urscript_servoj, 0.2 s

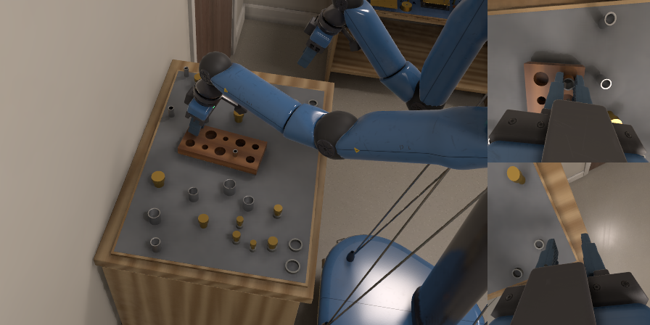R joints 25 -2 134 4 -113 -9, 411 -353 114, 33 -8 -94, -23 -97 0, 40. L joints -29 47 48 -3 -81 14, 664 -97 54, 24 -7 -97, -26 -97 0, 19. Torso joints 697. Base. Camera 435 811 1070, 7 -62 -78, -99 -16 4
servoj([0.4365, -0.0355, 2.3451, 0.0742, -1.9670, -0.1593]) # right
rq_move(147) # right
servoj([-0.5115, 0.8163, 0.8399, -0.0596, -1.4142, 0.2491]) # left
rq_move(205) # left
set_torso([0.697])
set_base([0.000, 0.000, 0.0000])

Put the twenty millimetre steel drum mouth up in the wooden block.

servoj([0.4367, -0.0350, 2.3442, 0.0743, -1.9667, -0.1595]) # right
servoj([-0.5115, 0.8189, 0.8336, -0.0595, -1.4111, 0.2494]) # left
rq_move(163) # left
set_base([0.000, 0.000, 0.0002])
